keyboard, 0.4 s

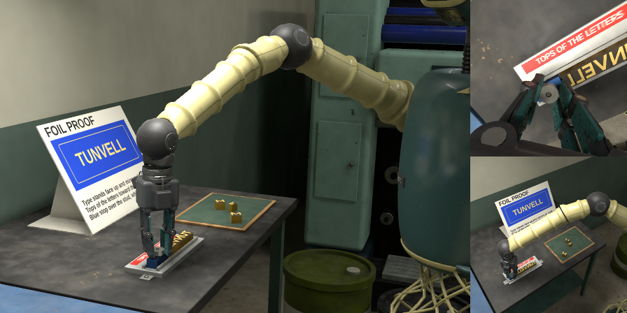R -155 477 1251, 0 100 0, 91 0 41, 26. Base. Camera 536, 1 22 98, 100 -2 0

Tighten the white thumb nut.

> r1 z18
